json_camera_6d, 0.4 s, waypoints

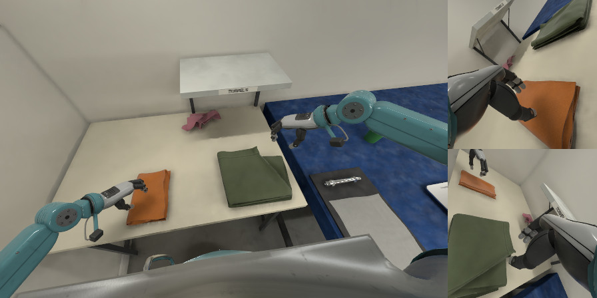R 209 -27 561, -6 58 81, -84 -46 27, 47, tips 15 16 124, 21 77 126, 4 77 125. L -325 184 600, 9 48 87, -49 78 -38, 53, tips 15 -13 125, 21 -81 126, 4 -80 125. Base. Head -8 52. Camera 679, 0 -61 -79
{"right": {"position": [0.209, -0.027, 0.561], "rotation": [-0.532, 0.669, -0.519, -0.845, -0.462, 0.270], "gripper": 0.047, "thumb": [0.015, 0.016, 0.124], "index": [0.021, 0.077, 0.126], "middle": [0.004, 0.077, 0.125]}, "left": {"position": [-0.325, 0.184, 0.600], "rotation": [0.866, 0.396, -0.306, -0.492, 0.783, -0.379], "gripper": 0.053, "thumb": [0.015, -0.013, 0.125], "index": [0.021, -0.081, 0.126], "middle": [0.004, -0.080, 0.125]}, "base": [0.000, 0.000, 0.000], "head": [-0.138, 0.909]}

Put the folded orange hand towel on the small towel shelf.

{"right": {"position": [0.209, -0.027, 0.561], "rotation": [-0.532, 0.669, -0.519, -0.845, -0.462, 0.270], "gripper": 0.046, "thumb": [0.015, 0.015, 0.124], "index": [0.021, 0.077, 0.126], "middle": [0.004, 0.078, 0.125]}, "left": {"position": [-0.298, 0.217, 0.600], "rotation": [1.000, 0.026, -0.018, -0.031, 0.905, -0.423], "gripper": 0.052, "thumb": [0.015, -0.013, 0.125], "index": [0.021, -0.081, 0.126], "middle": [0.004, -0.080, 0.125]}, "base": [0.000, 0.000, 0.000], "head": [-0.138, 0.909]}
